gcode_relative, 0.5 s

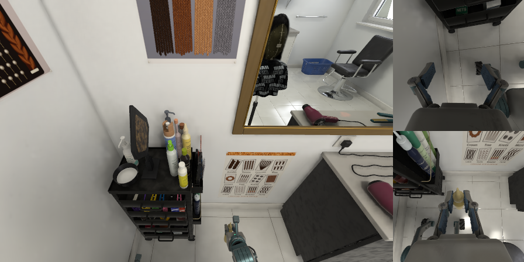R 437 -163 649, 67 1 -74, 4 -100 1, 22. L 305 291 454, 46 8 -88, -15 -98 -16, 96. Base. Head 0 42. Camera 183 1 1516, 74 0 -67, 0 -100 0

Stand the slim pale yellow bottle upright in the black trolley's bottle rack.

T1 G91 G1 X1.3 Y0.5 Z-7.7 A0.0 B-0.3 C0.1 S15.9
T2 G91 G1 X3.3 Y0.2 Z-8.6 A-0.1 B-0.3 C0.0 S96.0
